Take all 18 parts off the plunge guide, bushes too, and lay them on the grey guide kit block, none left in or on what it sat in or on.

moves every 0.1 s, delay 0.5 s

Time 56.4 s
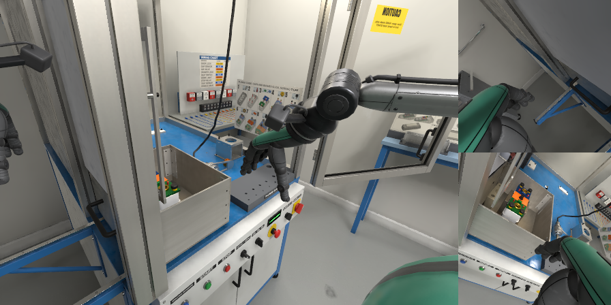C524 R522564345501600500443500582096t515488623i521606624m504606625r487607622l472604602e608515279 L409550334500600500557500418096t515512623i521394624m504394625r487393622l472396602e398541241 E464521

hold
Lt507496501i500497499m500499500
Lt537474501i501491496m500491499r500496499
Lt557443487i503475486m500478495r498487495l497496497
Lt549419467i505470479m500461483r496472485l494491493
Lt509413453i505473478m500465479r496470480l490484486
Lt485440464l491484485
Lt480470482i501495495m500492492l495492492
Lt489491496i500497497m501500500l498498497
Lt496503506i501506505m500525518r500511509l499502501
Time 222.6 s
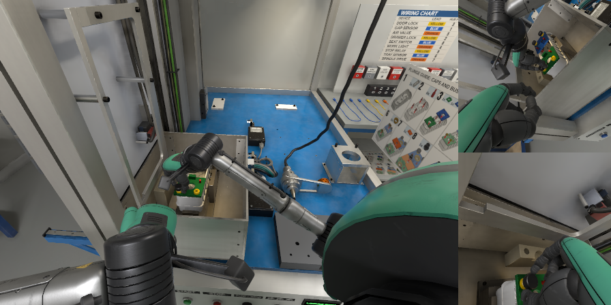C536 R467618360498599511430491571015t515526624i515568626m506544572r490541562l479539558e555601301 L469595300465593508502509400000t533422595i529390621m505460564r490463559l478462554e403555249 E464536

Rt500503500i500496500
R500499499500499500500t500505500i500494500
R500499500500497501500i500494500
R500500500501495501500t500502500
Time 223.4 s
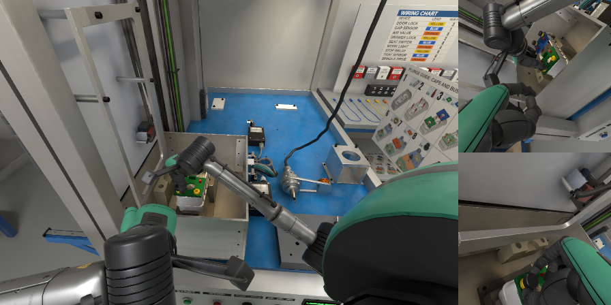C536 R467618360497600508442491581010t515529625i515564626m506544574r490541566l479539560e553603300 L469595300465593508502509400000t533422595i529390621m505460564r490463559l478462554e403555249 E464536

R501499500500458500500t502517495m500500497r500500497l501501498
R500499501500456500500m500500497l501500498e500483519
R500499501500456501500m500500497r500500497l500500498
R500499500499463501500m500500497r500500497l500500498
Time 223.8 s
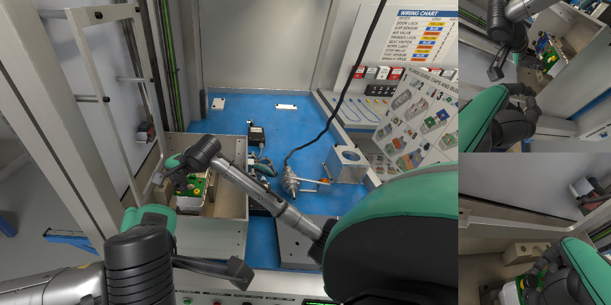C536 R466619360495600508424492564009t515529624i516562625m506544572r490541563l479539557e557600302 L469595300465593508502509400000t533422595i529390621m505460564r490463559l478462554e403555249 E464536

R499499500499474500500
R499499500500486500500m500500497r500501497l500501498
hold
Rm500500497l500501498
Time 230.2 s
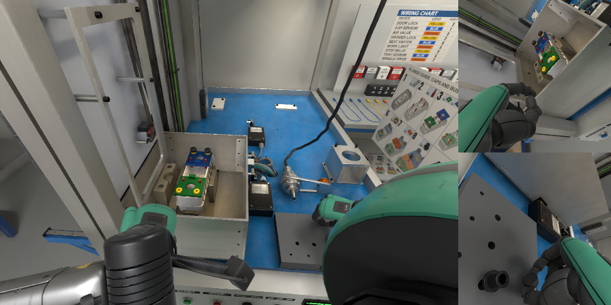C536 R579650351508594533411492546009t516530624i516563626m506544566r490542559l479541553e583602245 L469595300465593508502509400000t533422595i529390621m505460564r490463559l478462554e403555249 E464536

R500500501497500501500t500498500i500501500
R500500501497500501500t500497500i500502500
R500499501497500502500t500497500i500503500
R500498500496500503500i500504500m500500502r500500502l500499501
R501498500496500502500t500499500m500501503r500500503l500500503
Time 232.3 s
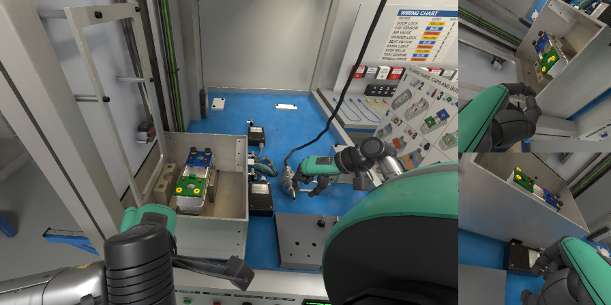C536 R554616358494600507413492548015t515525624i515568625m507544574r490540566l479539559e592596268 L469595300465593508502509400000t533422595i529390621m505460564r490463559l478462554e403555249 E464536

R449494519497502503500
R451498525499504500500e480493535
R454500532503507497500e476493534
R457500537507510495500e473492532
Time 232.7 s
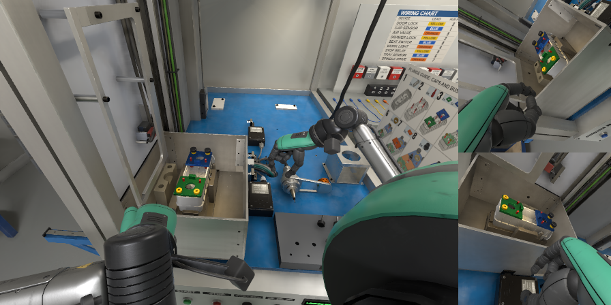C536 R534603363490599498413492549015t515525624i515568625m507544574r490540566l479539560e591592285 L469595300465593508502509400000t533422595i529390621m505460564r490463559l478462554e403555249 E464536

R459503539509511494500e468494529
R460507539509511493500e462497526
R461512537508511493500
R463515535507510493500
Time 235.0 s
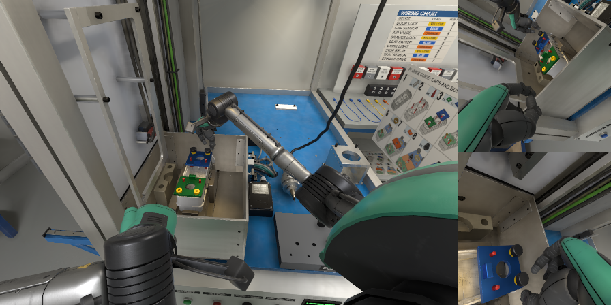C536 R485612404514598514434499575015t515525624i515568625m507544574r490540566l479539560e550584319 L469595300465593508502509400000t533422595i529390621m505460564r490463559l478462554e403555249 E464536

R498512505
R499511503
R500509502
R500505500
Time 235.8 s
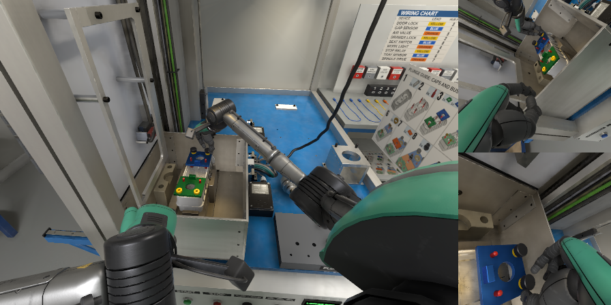C536 R485619407513598514435498576015t515525624i515568625m507544574r490540566l479539560e548584319 L469595300465593508502509400000t533422595i529390621m505460564r490463559l478462554e403555249 E464536

R500499500501498500500
R500500500500496500500t500504500
R500500500500492500500t500499500i500495500
R501499500501483499500
R501500500501474499500t500503499i500498499
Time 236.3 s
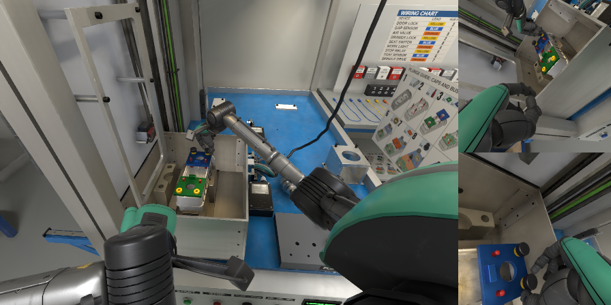C536 R484619407513598514434498575014t515526624i515567625m507544574r490540566l479539560e548585319 L469595300465593508502509400000t533422595i529390621m505460564r490463559l478462554e403555249 E464536

R501500499501467499500t501509498i501493497m500500499r500500499l500500499
R501500498502463499500t501515496i502487495m500500497r500500497l500500497
R501499499502461500500t501516496i503485495l501500497
R501499499502461500500m500500497r500500497
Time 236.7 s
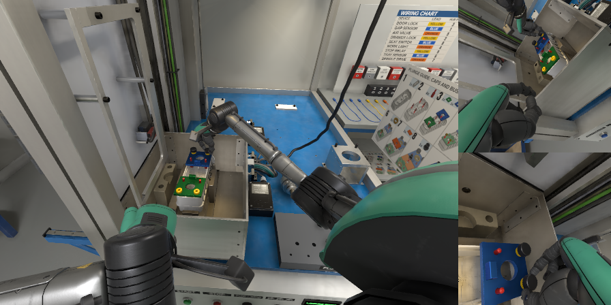C536 R484619407512598517424498565011t515527624i515563626m507544574r490540566l479539560e549584320 L469595300465593508502509400000t533422595i529390621m505460564r490463559l478462554e403555249 E464536

R501499499502465500500m500500497r500500497l501501497
R501500499501471500500m500500497
R500499499501483500500m500500497r500500497l500500498
Rm500500497r500500497l500500498
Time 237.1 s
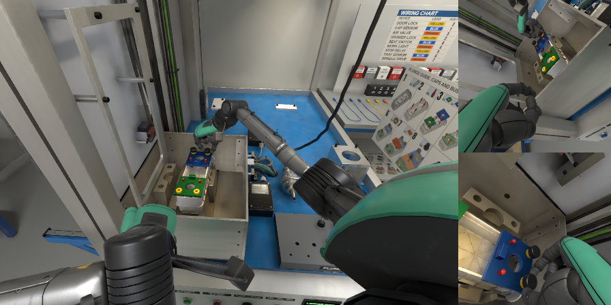C536 R484620407503597523402499517009t515529624i515562625m507544571r490540563l479539557e548579323 L469595300465593508502509400000t533422595i529390621m505460564r490463559l478462554e403555249 E464536

R500499499500499500500
Rm500500497r500501498l500501498
hold
R500499500500501500500t501511497i501490497
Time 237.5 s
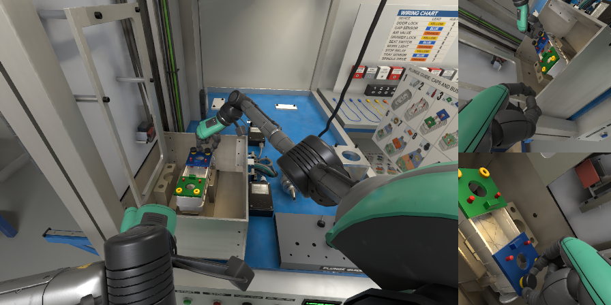C536 R485620407493597524403498477009t515529624i516562625m507544568r490540560l479540554e539569327 L469596300465593508502509400000t533422595i529390621m505460564r490463559l478462554e403555249 E464536

R500499500500504500500t500504499i500496499m500500501
R500499500501509500500t500499500i500501500m500500502r500499501l500499501
R499500500502521500500t500499500i500501500
R499500500502532500500t500499500i500502500
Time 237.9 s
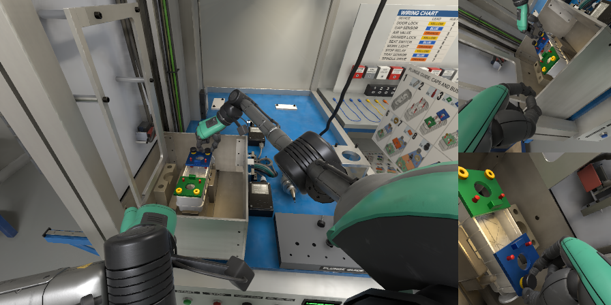C536 R485620407492597524403498476009t515529624i516562625m507544564r491541558l479540552e539569327 L469595300465593508502509400000t533422595i529390621m505460564r490463559l478462554e403555249 E464536

R499500499502541500500t500498500i500502500e523529483
R498500499501547500500
R498500500499551502500
R498499502496553504500
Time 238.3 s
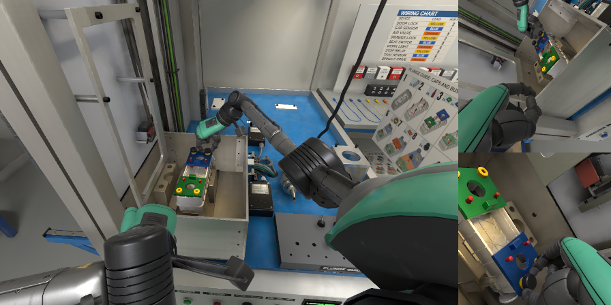C536 R485620407499596526400499499012t514527624i516563625m507544566r491540558l479540553e544575325 L469595300465593508502509400000t533422595i529390621m505460564r490463559l478462554e403555249 E464536

R499500503493554508500t501500500i500501500m500500502r500500502l500500502
R502500503492553513500i499501500m500500505
R503500502494552516500i499502500m500500506r499501504l500501504
R504500500496552517500m499500505r500500504l500500503
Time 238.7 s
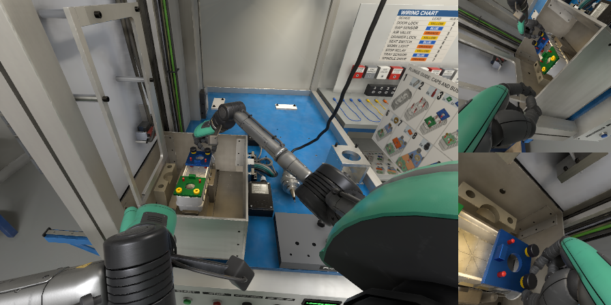C536 R485619407513596523417498556014t514526624i516565625m507544566r491540558l479540553e550584319 L469595300465593508502509400000t533422595i529390621m505460564r490463559l478462554e403555249 E464536

R504500498500552517500r500500504l500500503
R503501497503552517500m500500502r500500502
R501501497505544514500r500500502l500500502
R501502497505534510500m500500501
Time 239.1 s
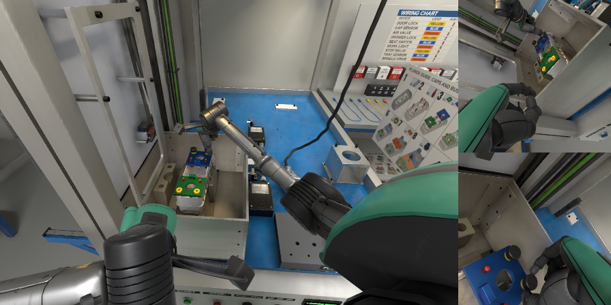C537 R485619407504600504482497598014t515526624i516566625m507544570r490540561l478540555e540587317 L469595300465593508502509400000t533422595i529390621m505460564r490463559l478462554e403555249 E464536

R501502498503520505500l501500501
R500501499501508502500l501499501
hold
hold
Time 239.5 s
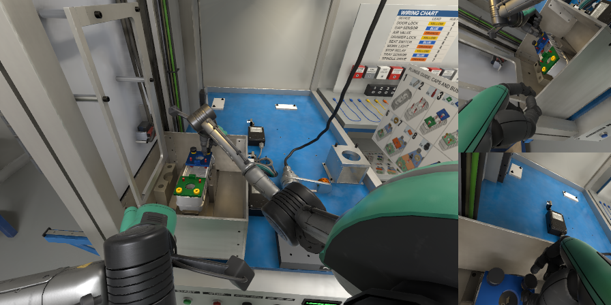C536 R485619407483597516558497581015t515526624i515568625m507543574r490540565l478540559e531590313 L469595300465593508502509400000t533422595i529390621m505460564r490463559l478462554e403555249 E464536

R499500499499498499500t500504500i500496500
R499501499498497498500t500505500
R500500500498496498500i500496500
R500500501498493498500t500504500i499500500
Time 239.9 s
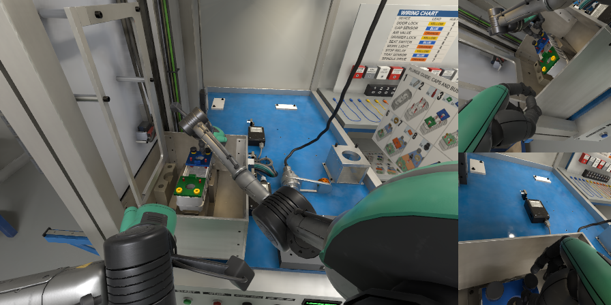C536 R485619407481596520568498573015t515526624i515568625m506543574r490540566l479539560e528590312 L469595300465593508502509400000t533422595i529390621m505460564r490463559l478462554e403555249 E464536

R500500501497485495500t500502499i500497499
R499500502495476492500t500508498i501491498m500500498r500501498l500501498
R499500502495466489500t501513496i503485496m500500497r500500497l501500497
R498499502496459487500t500514495i502485495m500500497l501500497
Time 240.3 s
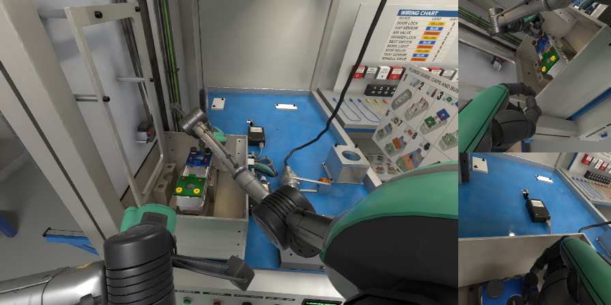C536 R485620407483597517565498576010t515529624i515565626m506543574r490540566l479539560e528590313 L469595300465593508502509400000t533422595i529390621m505460564r490463559l478462554e403555249 E464536

R497500501498456486500t500515495i502485495m500500497r500500497l501500497
R497500500500455487500m500500497r500500497
R497500499503454488500t501515496m500500497l500500498e523495506
R498500499504454489500m500500497r499500497l500500498
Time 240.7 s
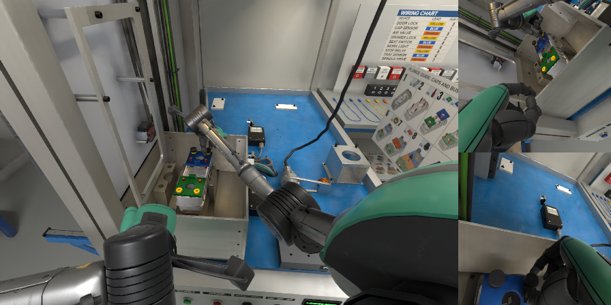C536 R485620407490599506535498594008t516530624i516563625m506543572r491540564l479539558e532589314 L469595300465593508502509400000t533422595i529390621m505460564r490463559l478462554e403555249 E464536

R499500498505454492500
R500500498504454495500m500500497r500501497l500501498
R500500498503454498500
R501500498502453499500m500500497r500501498l500501498
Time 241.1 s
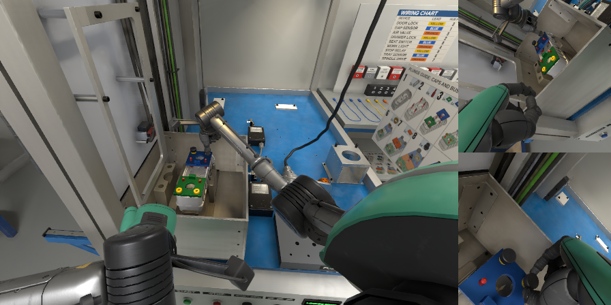C536 R485620407509600505469498595008t515530624i515563625m506544568r491540561l479539555e541587317 L469595300465593508502509400000t533422595i529390621m505460564r490463559l478462554e403555249 E464536

R501500498502453500500
R501500499502454501500
R501500499502461501500t500515495m500501499r499502499l500501499
R500500499501470500500
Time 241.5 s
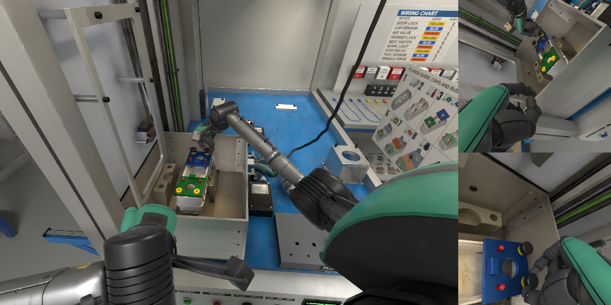C536 R484620407511598518415500553008t516531624i515563625m506544565r491541558l479540553e548583320 L469595300465593508502509400000t533422595i529390621m505460564r490463559l478462554e403555249 E464536

R499500499501483500500
hold
R500499499500499500500
hold
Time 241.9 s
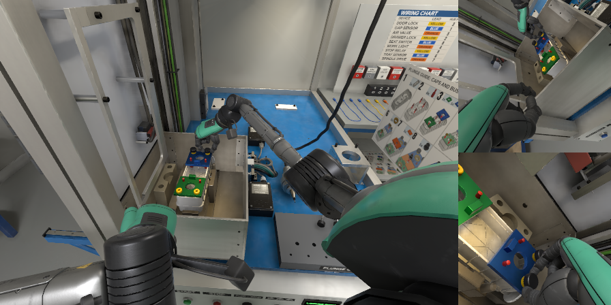C536 R485620407497597523400499490008t516531624i515563625m507544563r490541556l478541551e542574325 L469595300465593508502509400000t533422595i529390621m505460564r490463559l478462554e403555249 E464536

hold
R499499500500504500500t501512497i502489497
R499498500500510500500t500504499i500496499
R500498500500521499500t500499500i500501500
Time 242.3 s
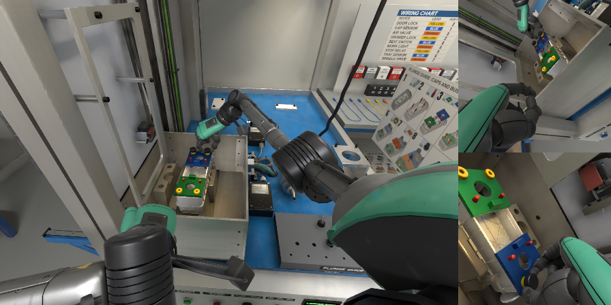C536 R485620407493597523403499475008t515530624i515563625m507545563r490543556l478542551e537568327 L469595300465593508502509400000t533422595i529390621m505460564r490463559l478462554e403555249 E464536

R500499500499532499500i500502500
R499499500499542500500t500499500i500502500
R499499501499549501500t501499500
R499500501498553502500
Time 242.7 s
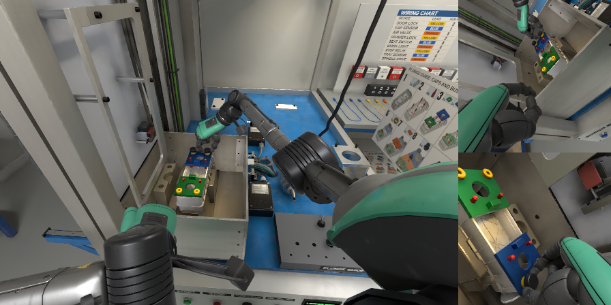C536 R484620407495597523402499482009t515529624i515563625m507545563r490543556l478542551e539571327 L469595300465593508502509400000t533422595i529390621m505460564r490463559l478462554e403555249 E464536

R499500501497554503500t500499500
R499500502495554506500
R501500502494553510500
R502499502496553513500
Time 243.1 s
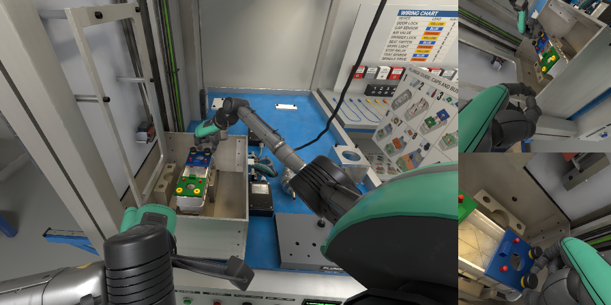C536 R485620407508598520408500540012t515528624i515566625m507545563r490543556l478542551e549582321 L469595300465593508502509400000t533422595i529390621m505460564r490463559l478462554e403555249 E464536

R503500500498553515500t500499500i500501500m500499503r500499502l500499501
R503501498501552516500m500499506r501497503
R503502497503551515500r500498506l501498505
R503501497505543513500l501499504
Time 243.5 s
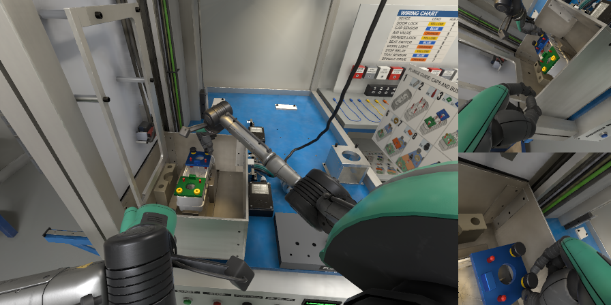C536 R485620407508600505465498594013t515528624i515566625m507545563r490543556l478542551e543586318 L469595300465593508502509400000t533422595i529390621m505460564r490463559l478462554e403555249 E464536

R501501497505532510500m500500502r500500503
R501501498503519505500t500499500m500500502r500500502l500500502
Rm500500502r500500502
Rm500500502r500500502l500500502
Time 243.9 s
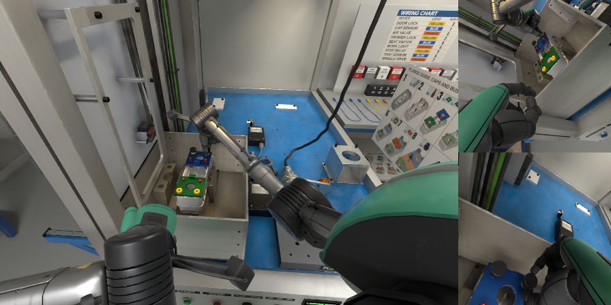C536 R485619407487599508541498591014t515527624i515567625m507543568r490540559l478540553e533589315 L469595300465593508502509400000t533422595i529390621m505460564r490463559l478462554e403555249 E464536

Rm500500502r500500502
Rt501502500i500498500m500500504r500500502l501500503
R499500500500499500500t500504500i500495500
R498500500500498500500
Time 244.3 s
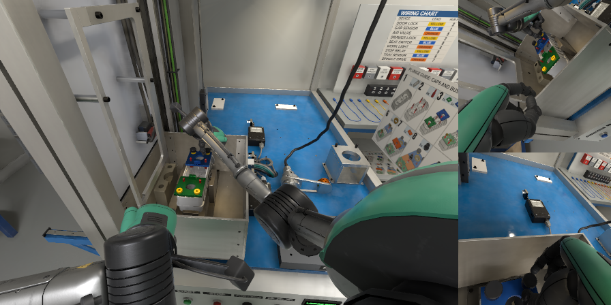C536 R485619407482597519568498574014t515526624i515567625m507543570r490540563l478539557e529590313 L469595300465593508502509400000t533422595i529390621m505460564r490463559l478462554e403555249 E464536

R498500500499496499500t500504500i500495500
R499500500498493498500t500501500i500497499
R499500501497486496500t501507498i501491497m500500498r500500498l500500498
R499500502495477492500t501512496i502486495m500500497r500500497
R498500502495467489500t501514496i502484495m500500497r500500497l501500497
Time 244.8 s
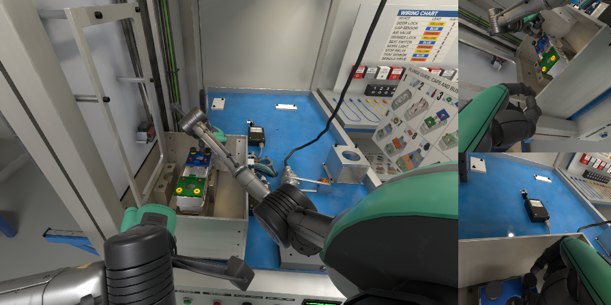C536 R485620407482597519567498574011t515528624i515564625m507543574r490540566l479539560e529590313 L469595300465593508502509400000t533422595i529390621m505460564r490463559l478462554e403555249 E464536

R497500502496459487500t501514496i503485495m500500497r500500497
R497500501498456486500m500500497r500500497l501500498
R497500500500456487500m500500497r500500497l500500498
R497500499502455488500m500500497r500500497l500500498
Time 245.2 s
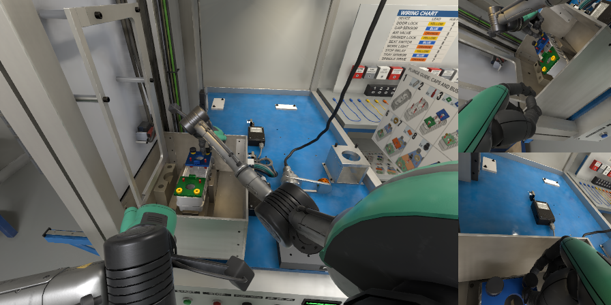C536 R485620407485598512554498584008t515530624i515563625m507543573r490540565l479540559e531589314 L469595300465593508502509400000t533422595i529390621m505460564r490463559l478462554e403555249 E464536

R498501498504455489500e523495505
R499501497505454492500m500500497r500501497l500501498
R499501497505454495500
R500501498504454497500t502514496m500500497l500501498
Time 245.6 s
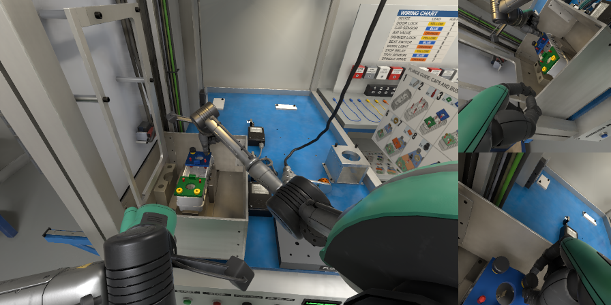C536 R484620408504600502487498599008t515530624i516562625m507544569r490540561l479540555e538587317 L469595300465593508502509400000t533422595i529390621m505460564r490463559l478462554e403555249 E464536

R501501498502453498500
R501501498502453500500m500501498r500501499l500501498
R501501499502454500500
R501501499502460500500
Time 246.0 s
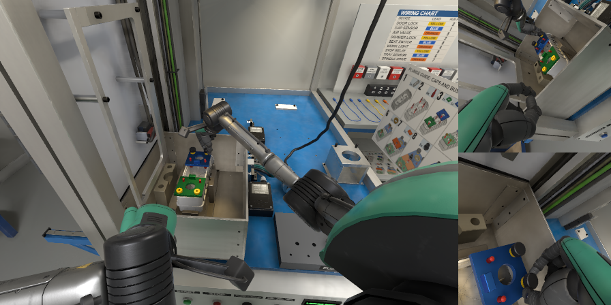C536 R484620407512598513433498574008t515530624i516563625m507544566r490540558l479540553e547584319 L469595300465593508502509400000t533422595i529390621m505460564r490463559l478462554e403555249 E464536

R501501499501469501500r499502499
R500500499500482501500
R499500499500493500500
hold
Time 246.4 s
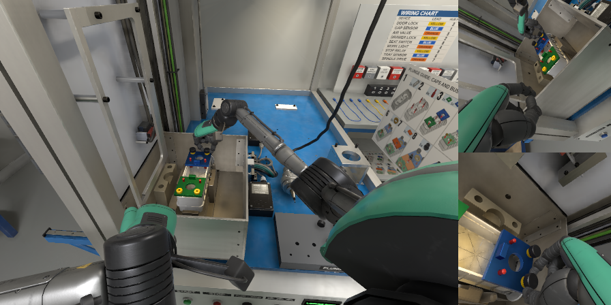C536 R484620407502597523401499514008t515530624i516562625m507544563r490541557l478541551e545577324 L469595300465593508502509400000t533422595i529390621m505460564r490463559l478462554e403555249 E464536

hold
R500499499500504499500t502512497i501489497
R499499499500510499500t501504499i500496499
R499499500500522500500t500499500i500501500
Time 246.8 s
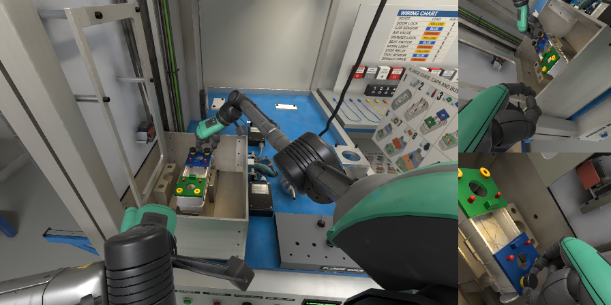C536 R484620407492597523403498476008t515530624i516562625m507545563r490543556l478542551e537568328 L469595300465593508502509400000t533422595i529390621m505460564r490463559l478462554e403555249 E464536

R499499500500533500500
R499499499500542500500t500499500i500502500e521532482
R498499500500549500500t501499500i500501500
R499499502498553501500e499520486
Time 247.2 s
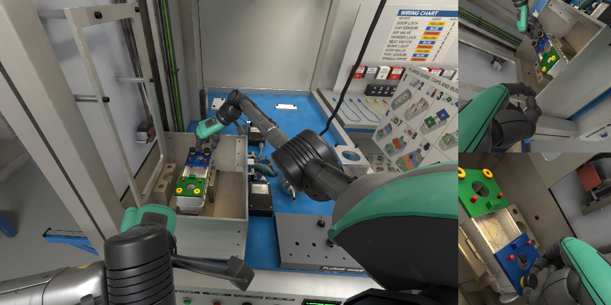C536 R484620407494597523402499479009t515530624i516562625m507545563r490543556l478542551e540571327 L469595300465593508502509400000t533422595i529390621m505460564r490463559l478462554e403555249 E464536

R499499502497554503500
R500499502495554507500
R501499503494553511500
R503499502495552514500
